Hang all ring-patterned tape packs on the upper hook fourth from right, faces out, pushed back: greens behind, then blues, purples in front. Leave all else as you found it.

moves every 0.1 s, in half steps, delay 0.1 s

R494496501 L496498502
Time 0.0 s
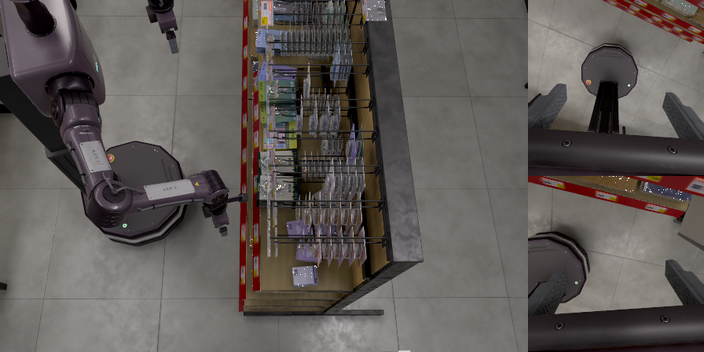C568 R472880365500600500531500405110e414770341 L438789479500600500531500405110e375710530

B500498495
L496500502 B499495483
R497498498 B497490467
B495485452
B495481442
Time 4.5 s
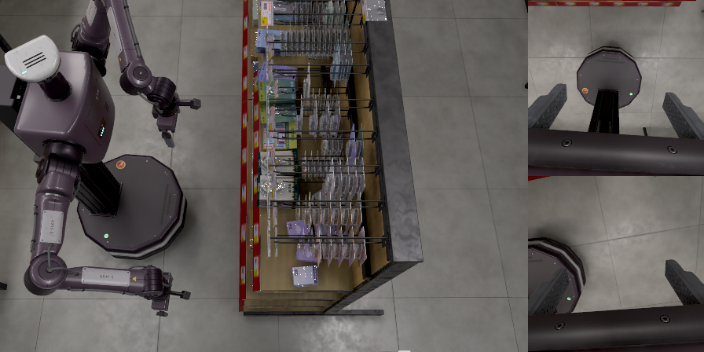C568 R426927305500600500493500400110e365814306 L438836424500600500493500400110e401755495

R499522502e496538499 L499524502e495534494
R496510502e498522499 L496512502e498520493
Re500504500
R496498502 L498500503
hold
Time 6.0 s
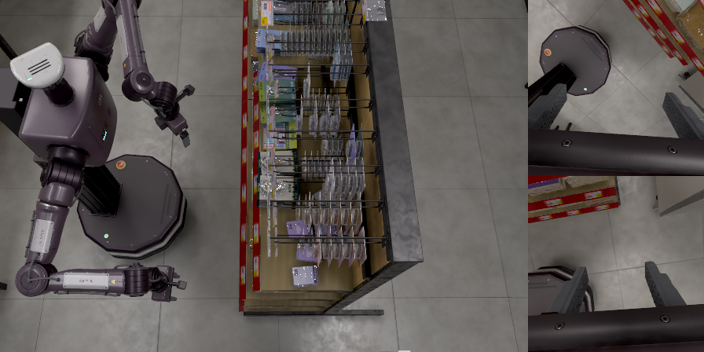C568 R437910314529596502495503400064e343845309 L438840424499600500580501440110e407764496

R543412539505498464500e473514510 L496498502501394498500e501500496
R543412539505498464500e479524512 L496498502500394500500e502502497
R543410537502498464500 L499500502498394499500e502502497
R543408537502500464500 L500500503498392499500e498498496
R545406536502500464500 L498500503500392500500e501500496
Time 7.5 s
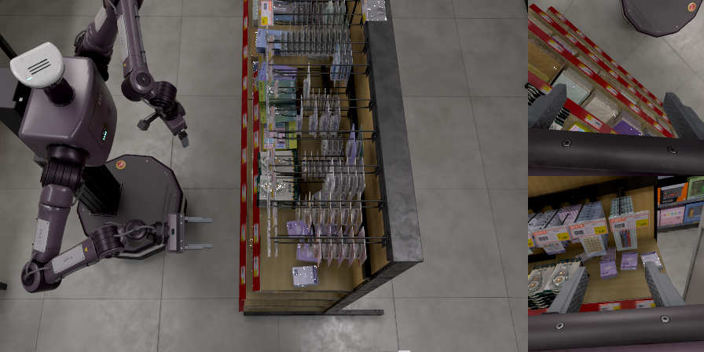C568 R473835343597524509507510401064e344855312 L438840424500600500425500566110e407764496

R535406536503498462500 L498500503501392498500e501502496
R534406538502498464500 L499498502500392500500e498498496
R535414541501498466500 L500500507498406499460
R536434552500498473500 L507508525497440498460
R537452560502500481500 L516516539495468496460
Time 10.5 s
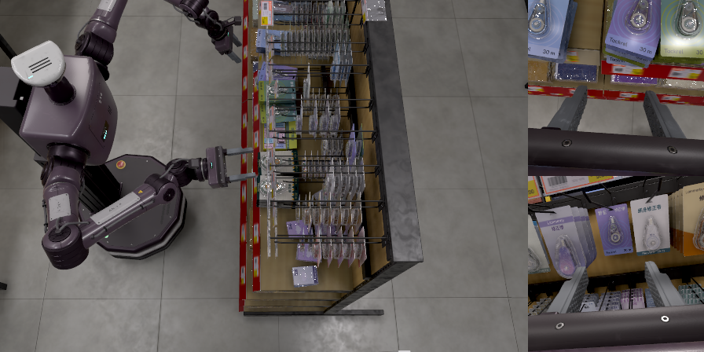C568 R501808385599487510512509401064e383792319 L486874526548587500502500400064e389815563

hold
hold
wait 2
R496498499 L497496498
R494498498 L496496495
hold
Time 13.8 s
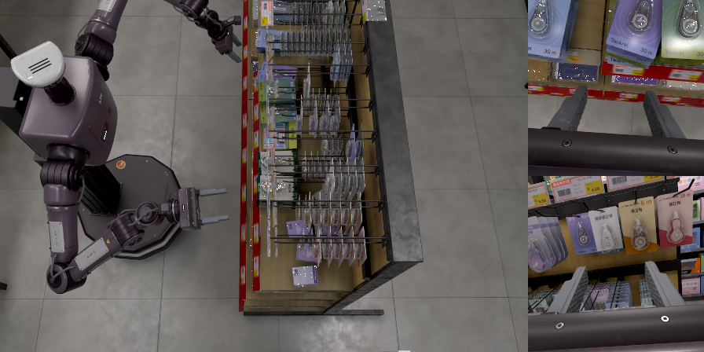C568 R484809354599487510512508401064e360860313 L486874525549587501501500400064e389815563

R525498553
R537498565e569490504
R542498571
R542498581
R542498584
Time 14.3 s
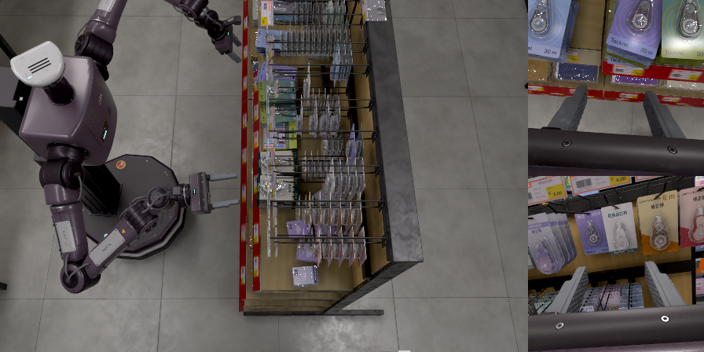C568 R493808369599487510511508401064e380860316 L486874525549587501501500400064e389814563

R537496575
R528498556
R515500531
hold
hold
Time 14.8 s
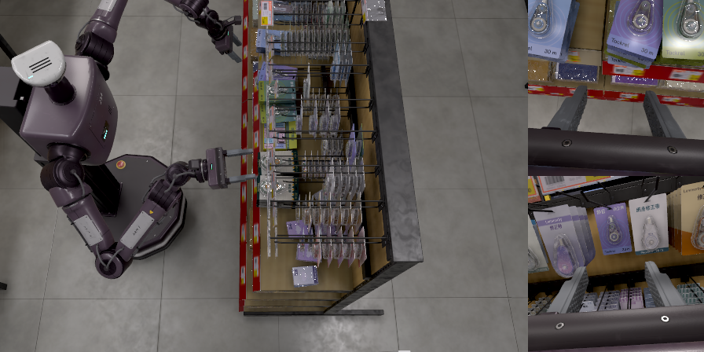C568 R502809385599487510511508401064e393864325 L486874526549587501501500400064e389815563

R495498496
R498498499500500500490
R522498504
R554498508
R582496511e555490536
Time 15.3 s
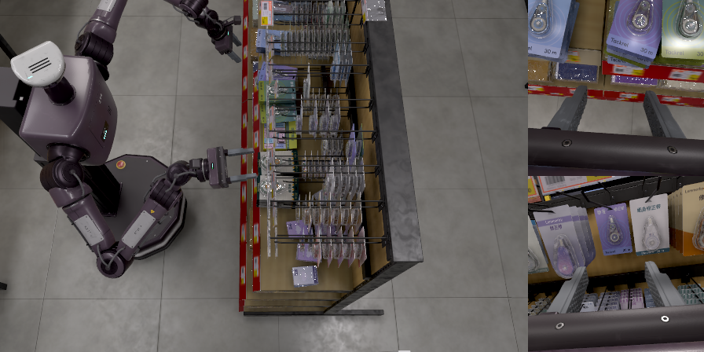C568 R507808385599487510511508401054e397865328 L485873525549587501501500400064e389815563

R598496513e565484543
R604496515e566482552
R604498517e564478558
R604498517e562470561
R604498515e561464563
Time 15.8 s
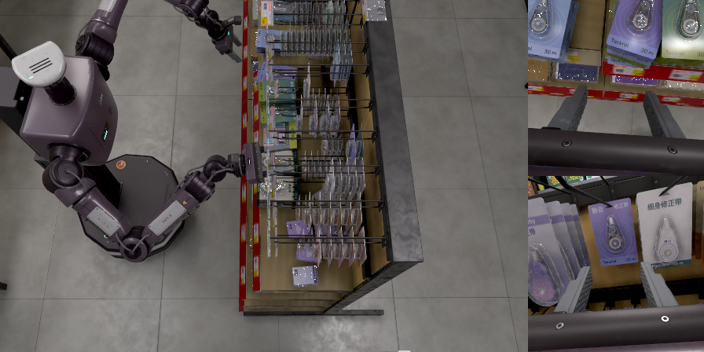C568 R534808390599487510511508401054e415858342 L486874526549587501501500400064e389815563

R589496511
R567494507
R538494503
hold
hold
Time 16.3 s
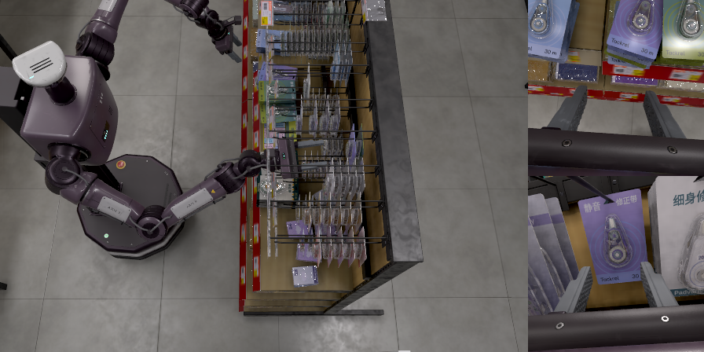C568 R553807393599487510512508401054e423852352 L486874526549587501501500400064e388815563

hold
hold
hold
hold
R498498496
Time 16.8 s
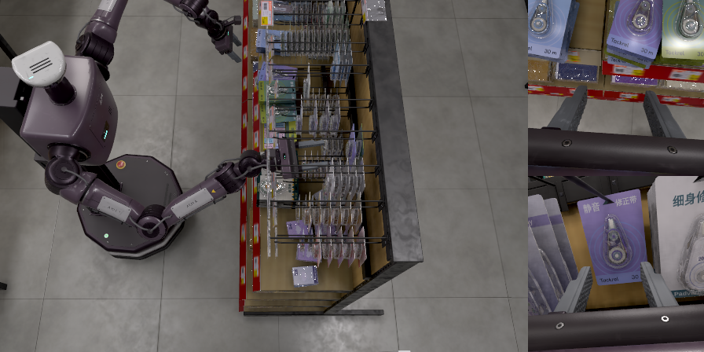C568 R553807392599487510511508401054e423852352 L486874526549587501501500400064e388815563

hold
hold
R526496499
R554494501
R562492506
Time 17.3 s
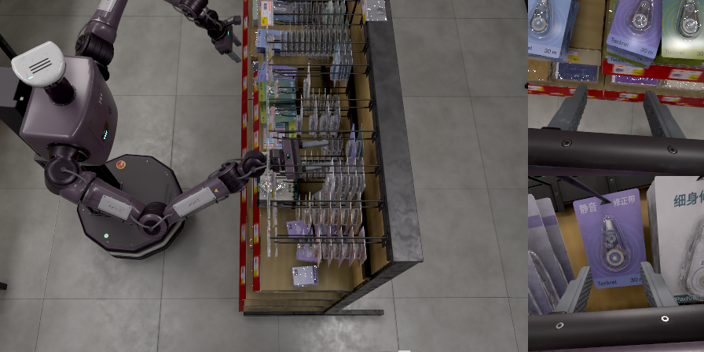C568 R559807392599487510511508401054e426848357 L485873525549587501501500400064e388815563

R558494506
R542492504
R524492501
R510496497
R500498497
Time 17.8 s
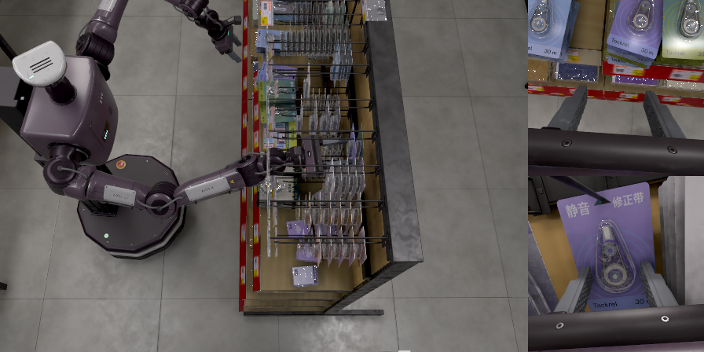C568 R571806393599487510511508401054e431838367 L486874526549587501501500400064e388815563

hold
R496498499501500498479
hold
hold
hold
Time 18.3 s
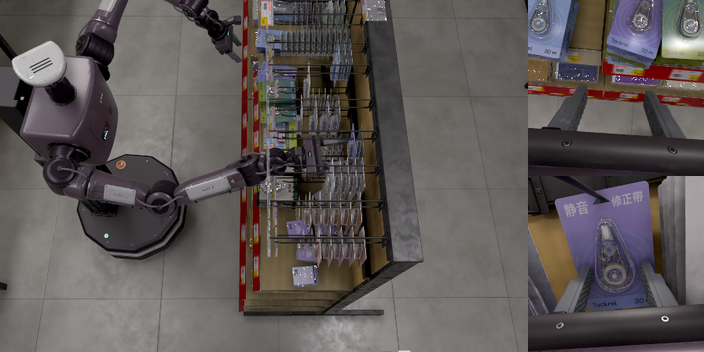C568 R571806394599487510511509401041e431839367 L486874526549587501501500400064e388815563

hold
hold
R492496497
R474496498
R451496499
R431496496e477544448
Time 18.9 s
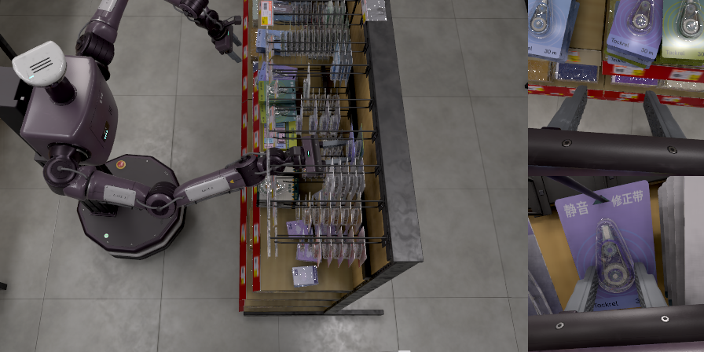C568 R566806394599487510511509401040e429844362 L486874526549587500501500400064e388815563

R416496495500500500500
R412498494
R414498496
R412498497500500503500
R412498497500498503500e465526457
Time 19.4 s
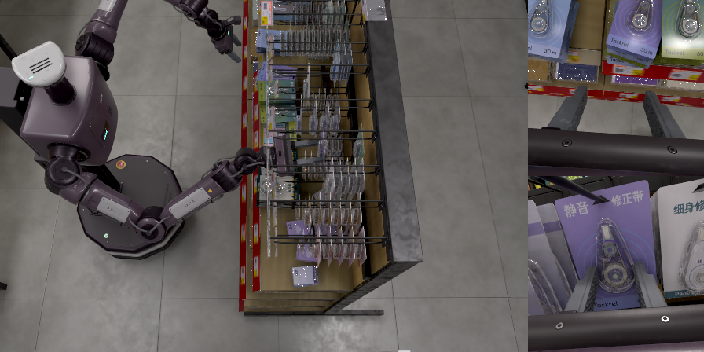C568 R545805393599487510511508401040e419856348 L486874526549587501501500400064e388815563

R412498497500498503500
R415498497500498503500
R426498495500498503500
R444498495
R468498499499500502500
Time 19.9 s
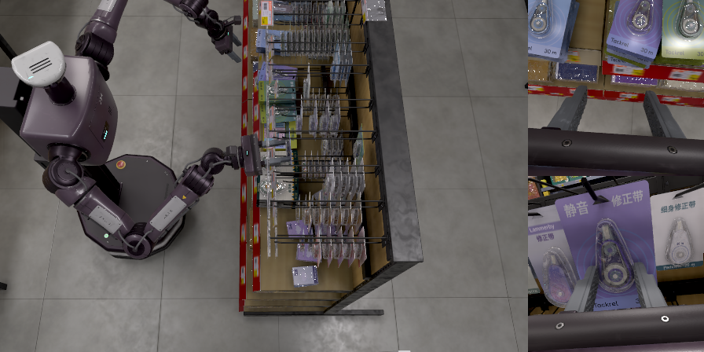C568 R522805393599490512513509401040e410862339 L485874526549587501501500400064e389815563

hold
R498498499
hold
R495498496
R488498496502500504500
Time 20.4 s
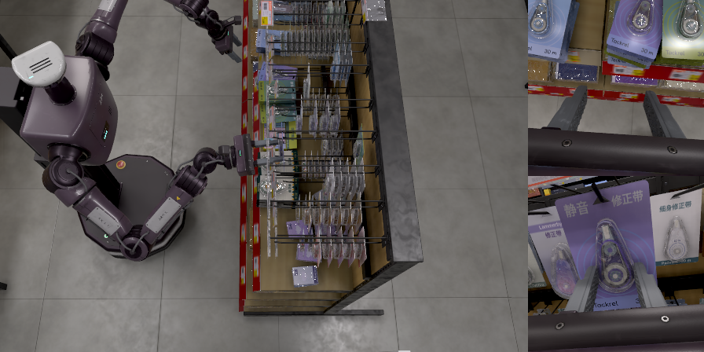C568 R521805393599491512513508401040e410862338 L486874526549587501501500400064e389815563

R484496495501500508500
R480494497500500510500
R475492497501500508500e503496502
R471486496e500496497
R469484495e498500499
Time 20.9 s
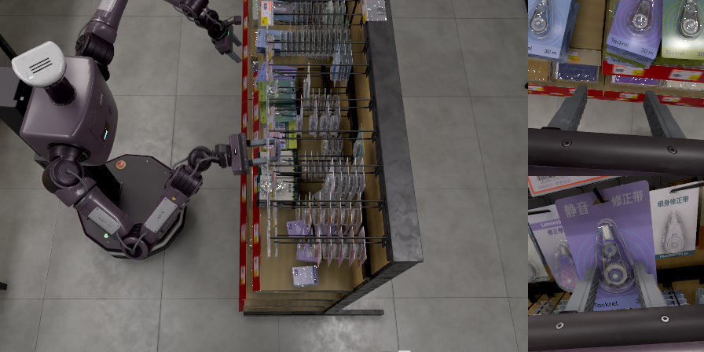C568 R516804393599498512512510401040e410862339 L486874526549587501501500400064e388815563

R470484497
R473486500
R482490497
R492496497
hold
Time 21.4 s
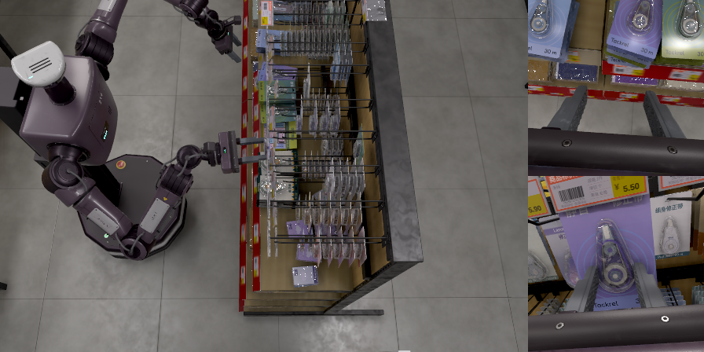C568 R510801393599497512512510401040e410863339 L486874526549587501501500400064e389815563

R498500499
R497504498 L499498494
R494522495 L509500474501500496500
R487544488 L523502449500500490500
R472550464 L532504429501500486500e543488482
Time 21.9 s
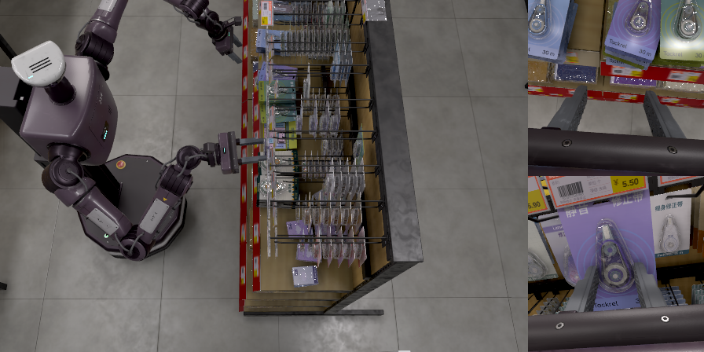C568 R510805393599498512512510401040e406865337 L487874522551586501501500400064e392813562

R456544438 L538504419500500483500
R454534421500498503500e427510448 L540502415500500480500
R458524412498494506500e431496449 L542502419500500483500
R468516406497492510500e440484453 L556512437500500487500
R480512403498490513500e449474457 L571520455500500490500
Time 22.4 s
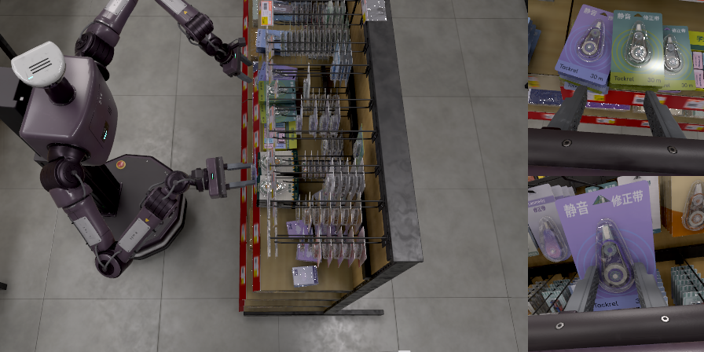C568 R499815374599501515515510402040e386866322 L499876501563578501502500400064e407809553

R486510405499490514500 L562522476
R486508405499490514500 L545516493500500497500
R482504407498488513500 L522506501
R480504413497490510500
R485502429498492509500
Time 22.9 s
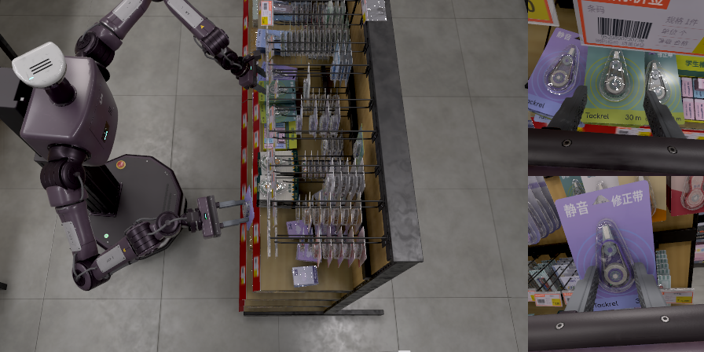C568 R495818347596513525524511403040e375859314 L512880496566575501502500400064e415809547

R491502448498494509500
R496500475
R499498494
hold
hold
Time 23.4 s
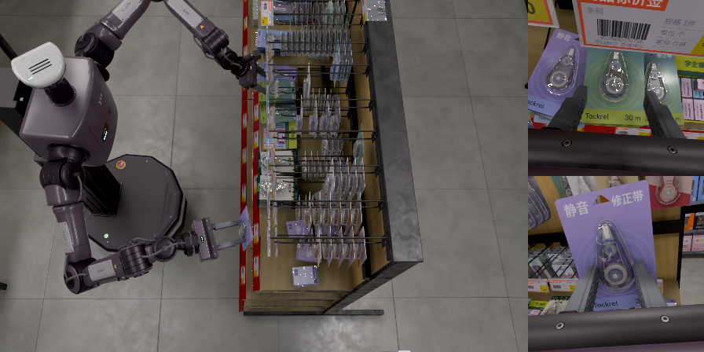C568 R494819337594518528526511404040e374856313 L512880496566575501502500400064e415809547

R496498502
hold
L498500503
R496498505 L498500506
hold
hold
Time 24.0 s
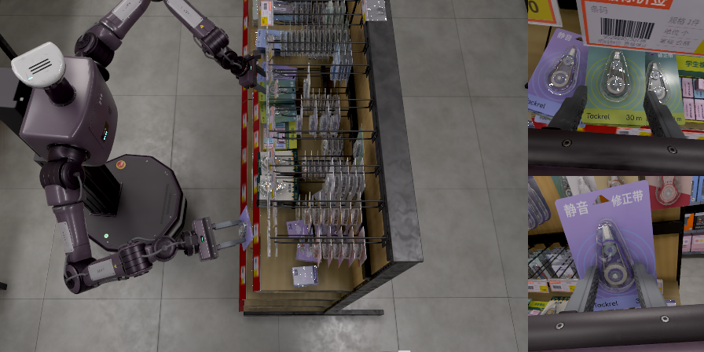C568 R494819338594518528526511404040e374856313 L512880496566575501502500400064e414809547

hold
L513516500
L526532499e525506479
R499500502 L529534501500502500500e525508479
L523528502e520508483
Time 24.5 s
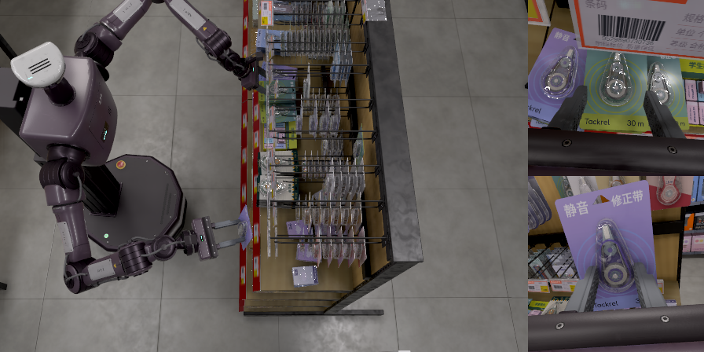C568 R494819338594518528526511404040e373856313 L516885496566575501502500400064e418810545

L518522503
L513516502
L507508500
L502502501
hold
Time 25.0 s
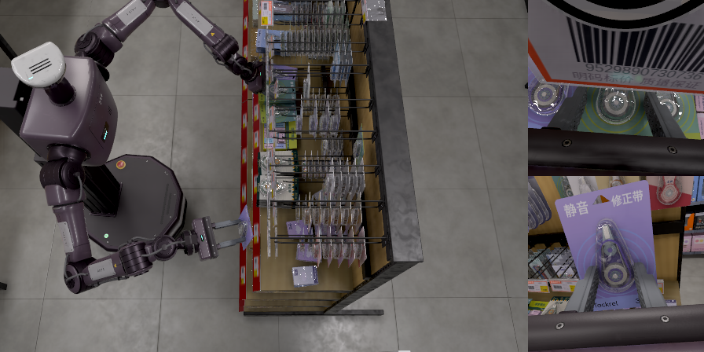C568 R494819338594518528526511404040e373856313 L520890496566575501501500400064e420812542

L496498502500500500469
hold
hold
hold
hold
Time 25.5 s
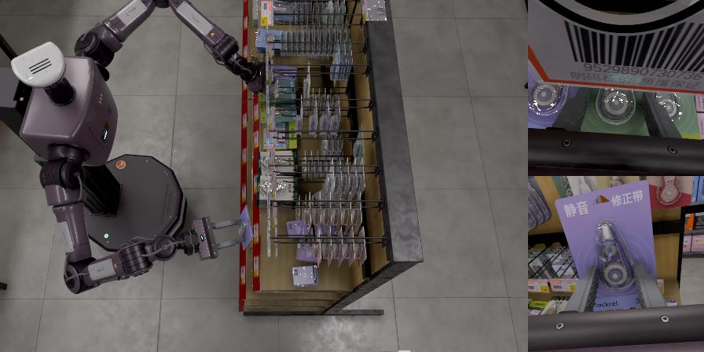C568 R494819338594518528526511404040e373856313 L520890496566575501501500400041e420812543

hold
L497496500
L489480502
L482462501
L478456503498500499504
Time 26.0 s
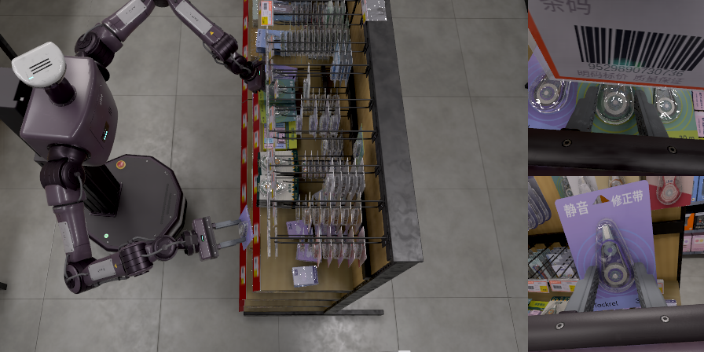C568 R494819338594518528526511404040e373856313 L518886496566575501501500400040e419810544

L475464504
L483482502
L494494501
hold
hold
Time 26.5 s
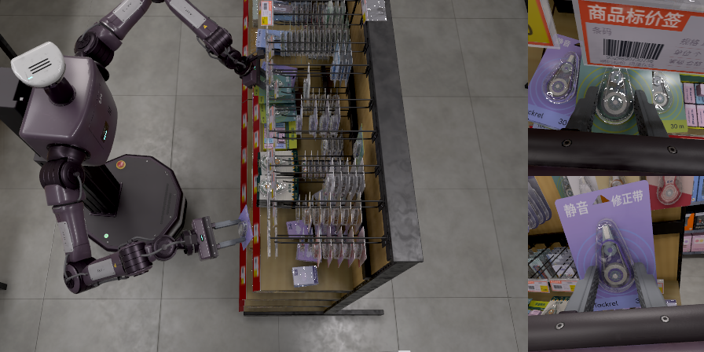C568 R494819338594518528526511404040e373856313 L515881497566575500501499400040e416809546

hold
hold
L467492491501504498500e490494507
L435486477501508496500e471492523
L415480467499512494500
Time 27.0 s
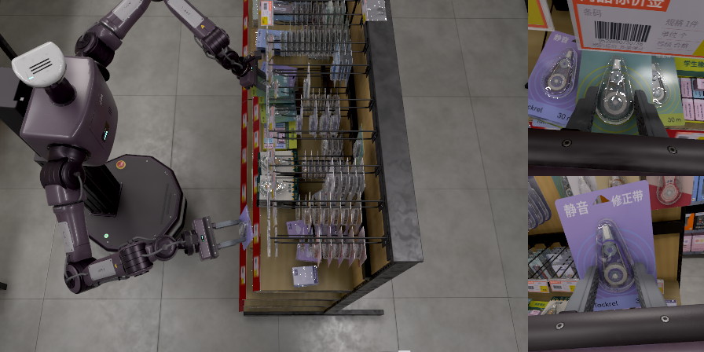C568 R494819338594518528526511404040e373856313 L506879493567574498497500400040e412808549

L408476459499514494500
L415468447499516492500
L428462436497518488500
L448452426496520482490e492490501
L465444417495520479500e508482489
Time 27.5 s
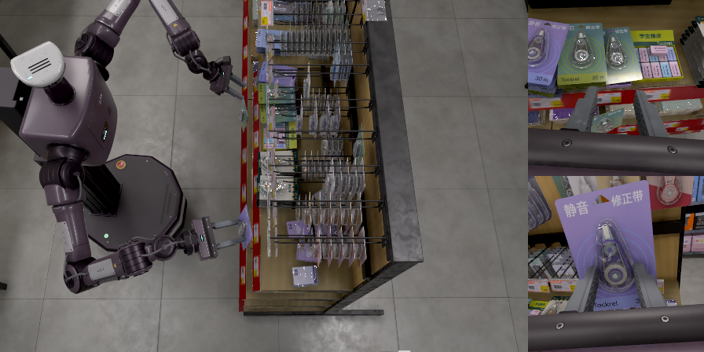C568 R494819338594518528526511404040e374856313 L488870478574566486482499402034e404809555

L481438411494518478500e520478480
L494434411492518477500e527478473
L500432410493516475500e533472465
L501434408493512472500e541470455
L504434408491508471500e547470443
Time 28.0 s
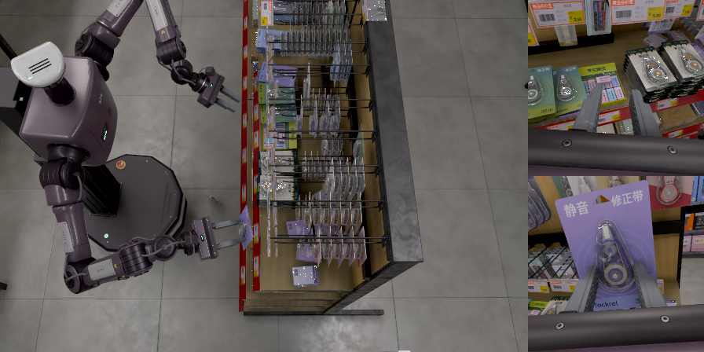C568 R494819338594518528526511404040e374856313 L486853453583547471467500406031e412801546

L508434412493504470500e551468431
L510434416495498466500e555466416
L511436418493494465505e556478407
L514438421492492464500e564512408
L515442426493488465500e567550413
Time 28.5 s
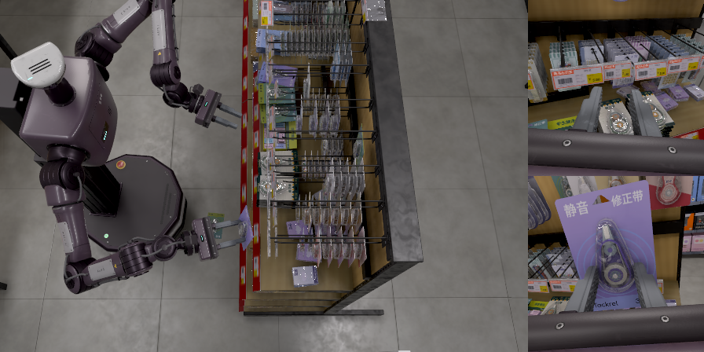C568 R494819337594518528526511404040e374856313 L490833427595513472471504404031e427796523

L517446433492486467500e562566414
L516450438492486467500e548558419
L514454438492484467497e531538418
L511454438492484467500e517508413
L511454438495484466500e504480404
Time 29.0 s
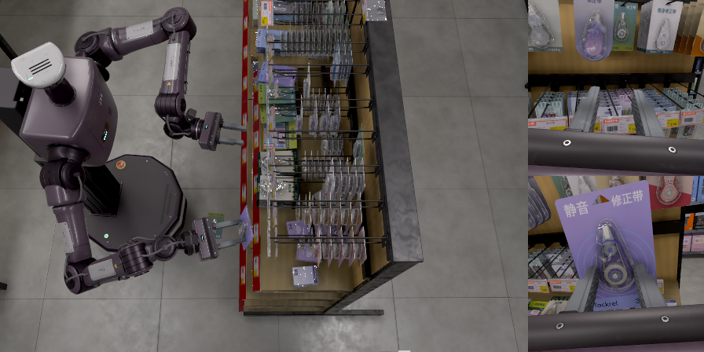C568 R494819338594518528526511404040e374856313 L495822410598485484485504401035e439809500

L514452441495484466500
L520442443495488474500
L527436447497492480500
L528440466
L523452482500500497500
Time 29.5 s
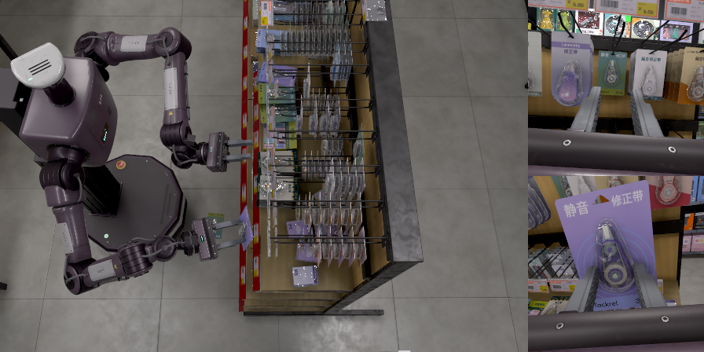C568 R494819337594518528526511404040e373856313 L501807394593464495496503400033e435800478

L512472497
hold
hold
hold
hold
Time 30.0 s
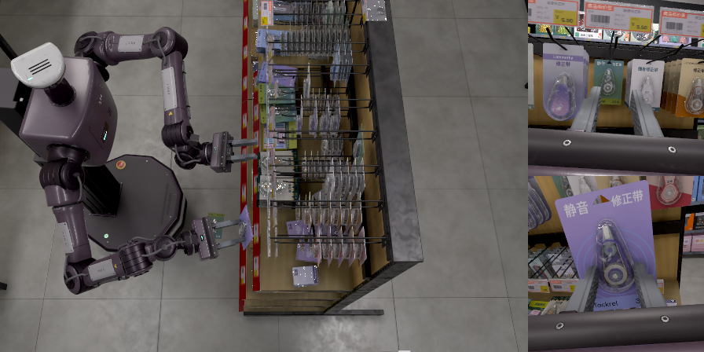C568 R494819338594518528526511404040e374856313 L503803393593464495495502400033e434798477

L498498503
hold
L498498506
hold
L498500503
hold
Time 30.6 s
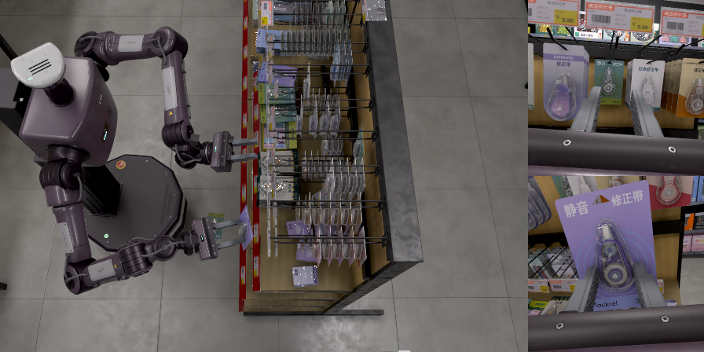C568 R494819338594518528526511404040e373856313 L503803394593464495495502400033e434798478

hold
L490504527499504512531
L481510553498510523500
L474512573499512529500
L469512579499514534500e517548595
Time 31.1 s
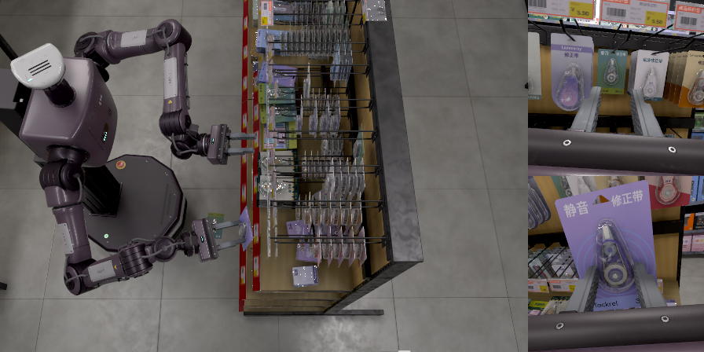C568 R494819338594518528526511404040e374856313 L499806405597481488488500401033e437802492

L464514578498514536500
L465514574498512533500
L474512563500510527500
L479508549500508520500e497542528
L480504540500506517500e493502522
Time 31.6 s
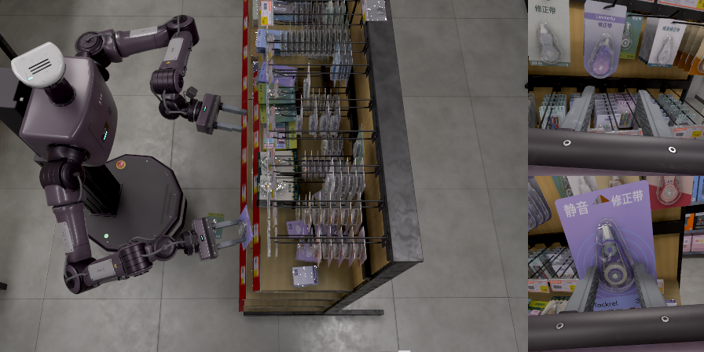C568 R494819338594518528526511404040e374856313 L493809421597505478478496403061e440822509

L477504541498506519500e479440549
L471508559498508526500e459414582
L466514577499510534500e444432598
L463522580500512537500e441466596
L466526577500510537500e440478585
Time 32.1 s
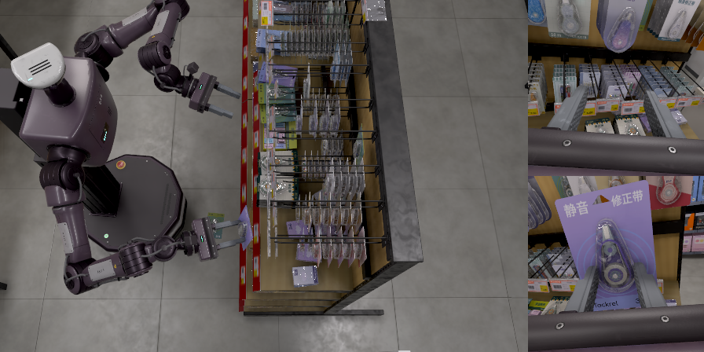C568 R494819338594518528526511404040e373856313 L486813437590530469472488405064e428807530

L469534569503508540500e443482570
L472542561506504539500e449484555
L475546557507502538500e454480538
L478550553507498538500e463480527
L480554550507496538500e475482514
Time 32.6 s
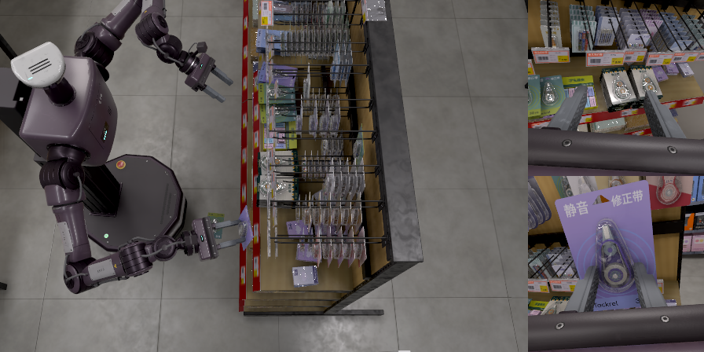C568 R494819338594518528526511404040e373856313 L478827455571564470475482405064e414801545

L484560545510496537500e484482505
L483560542511496536500e487476498
L482556541510494537500e489474494
L482556541510494537500e492474491
L481558543511496536500e496478489
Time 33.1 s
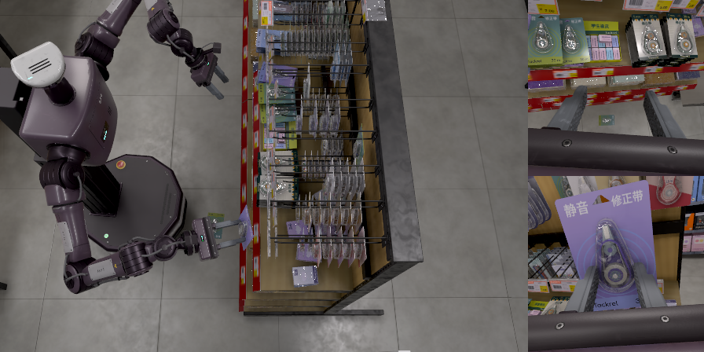C568 R494819338594518528526511404040e373856313 L475842465548585479485484402064e409795545

L482556544511496536500e498476486
L482556544508496536500e500476483
L479556542508496536500e505476479
L477554541508496536500e510476473
L479554542510496537500e515478469
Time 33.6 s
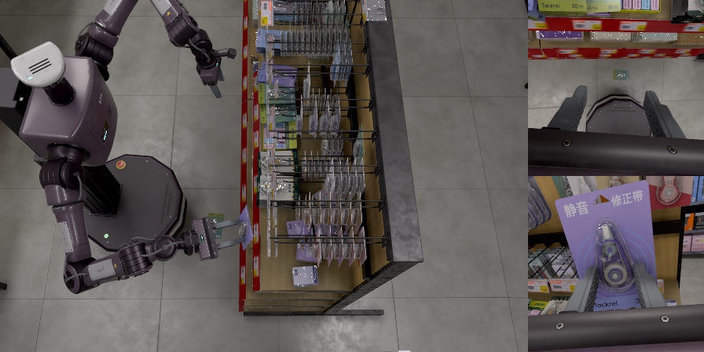C568 R494819338594518528526511404040e373856313 L470858477516598488493489401064e409789541

L481552543510496537500e521482465
L479552542508496536500e525486463
L479550542508496536500e533498462
L479550542508496536500e538504459
L479550539508496533500e537498450
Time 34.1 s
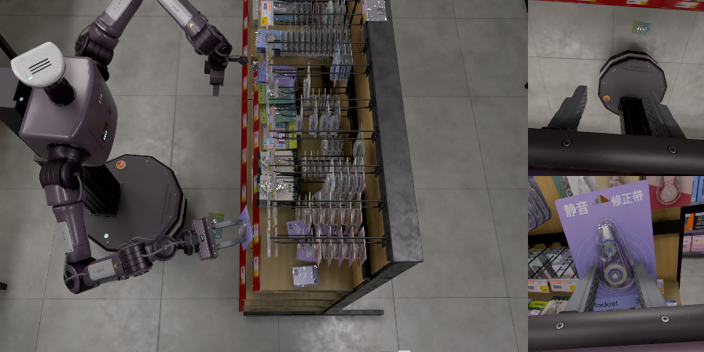C568 R494819338594518528526511404040e373856313 L464874489478598497500497400064e416787532

L483540532507498528500e533500452
L487528525505498521500
L490514513502498511500
L494504505
L498500503
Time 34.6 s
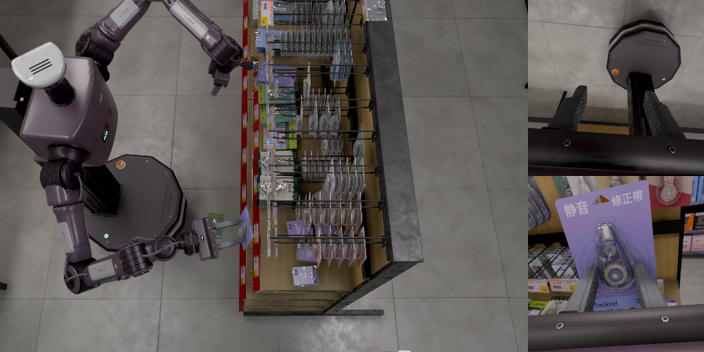C568 R494819338594518528526511404040e373856313 L462879493466594499502500400064e421787525

hold
R493498502 L498502499500502500500
R472498501 L497518490496510495500
R443498500 L494538481492518491500
R419496502 L491550476488524489500
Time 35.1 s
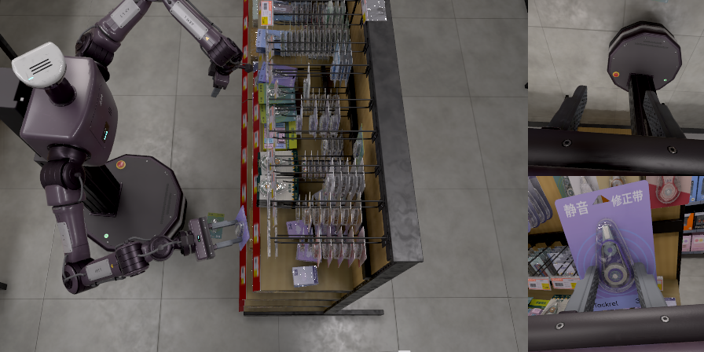C568 R486819337594518528526511404040e370858313 L462885490470595499492496400064e421789527

R409496502 L490556473485528486500
R407498501 L490558470484530485500
R410500500e458528513 L489558467484530485500e510548527
R424500501e451512506 L492560464484530485500e514562528
R443498503e460504503 L491562466486530485500e513562522
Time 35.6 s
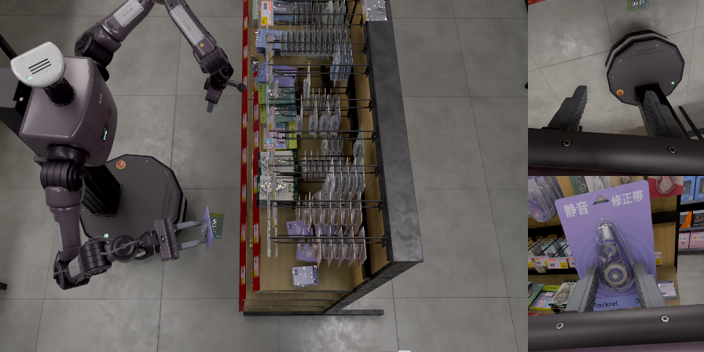C568 R464819337594518528526511404040e358867317 L459900481480598492465485407064e423801534

R470498503e480502500 L489562467486530485500e510556517
R490498503 L489562467484530485500e505554516
L491560468484528485500e504546511
L491558468485528486500
L489556467485530486500
